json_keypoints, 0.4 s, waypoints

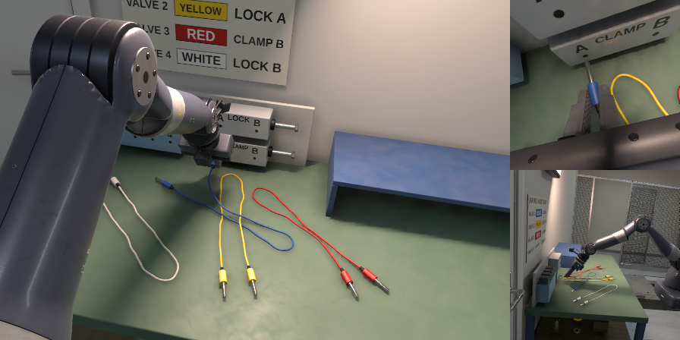R 774 6 52, 57 0 -82, 0 -100 0, 12. Base. Camera 33 -210 555, 82 13 -56, 19 -98 6
{"arm": {"points": [706.4, 6.0, 150.8, 774.4, 22.5, 52.0, 774.5, -9.9, 52.0]}, "base": [0.0, 0.0, 0.000]}

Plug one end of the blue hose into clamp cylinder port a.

{"arm": {"points": [722.5, 6.3, 150.2, 790.6, 16.8, 51.4, 790.7, -3.6, 51.4]}, "base": [-0.1, -0.2, 0.001]}
